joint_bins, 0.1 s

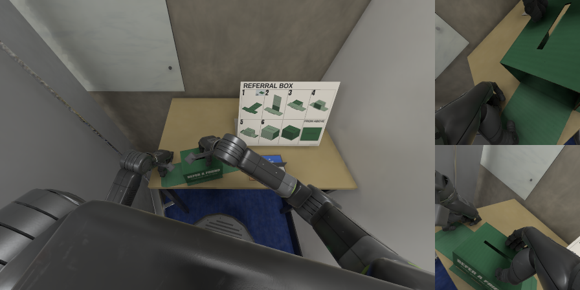R joints 39 5 -66 112 20 -83 47, 337 139 908, -6 15 -99, 82 57 3, 54, tips 17 14 125, 21 83 125, 3 83 126, -13 84 122, -28 86 109. L joints -20 19 11 129 19 -78 7, 295 314 801, -11 0 -99, -99 -5 11, 28, tips 16 -17 107, 16 -77 107, 6 -43 74, -10 -40 66, -21 -39 59. Torso joints 341. Base. Head 14 55. Camera 65 19 1421, 55 14 -83, 24 -97 0

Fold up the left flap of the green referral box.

128 128 128 128 128 128 128 139 127 127 128 128 128 128 128 128 128 128 128 128 128 128 128 125 127 127 130 126 129 129 75 128 128 128 128 128 128 128 128 128 128 128 128 128 128 128 128 128 128 128 128 128
